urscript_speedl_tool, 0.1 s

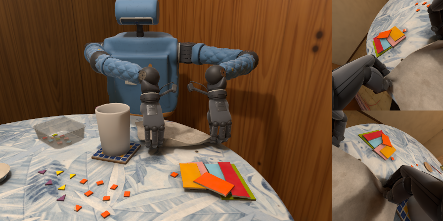R -32 354 691, -3 98 17, 14 18 -97, 2, tips 15 37 123, 24 54 125, 6 57 125, -13 57 122. L 165 353 721, -3 98 17, -14 -17 97, 0, tips 15 -39 123, 24 -54 125, 6 -56 125, -13 -58 122. Camera 1140, 0 33 94, 100 0 0

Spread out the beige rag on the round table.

speedl(in_tool([0.000, 0.000, 0.000, 0.00, 0.00, 0.00]), a=5) # right
rq_move(165) # right
set_thumb([0.002, -0.022, 0.000]) # right
set_index([0.003, 0.031, -0.002]) # right
set_middle([0.000, 0.028, -0.001]) # right
set_ring([0.000, -0.009, -0.009]) # right
speedl(in_tool([0.000, 0.000, 0.000, 0.00, 0.00, 0.00]), a=5) # left
rq_move(159) # left
set_thumb([0.004, 0.020, -0.003]) # left
set_index([0.003, -0.030, -0.007]) # left
set_middle([0.000, -0.005, -0.010]) # left
set_ring([-0.001, -0.019, 0.001]) # left
